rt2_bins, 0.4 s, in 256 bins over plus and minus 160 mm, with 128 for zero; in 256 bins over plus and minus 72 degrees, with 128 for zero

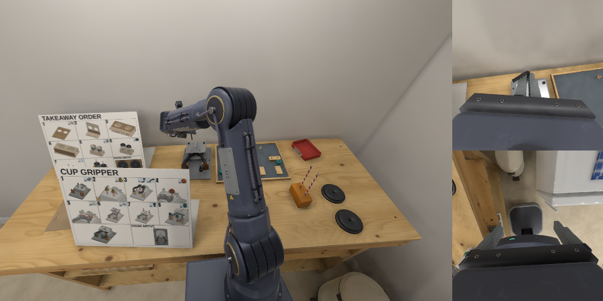R 373 -49 254, 0 0 -100, 0 -100 0, 110. L -126 760 163, 18 68 -71, 97 -26 0, 4. Base. Head 84 45. Camera -21 83 685, 8 70 -71, 99 -11 0

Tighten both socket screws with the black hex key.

0 128 128 128 128 128 128 0 143 128 130 128 128 143 255 128 128 128 128 128
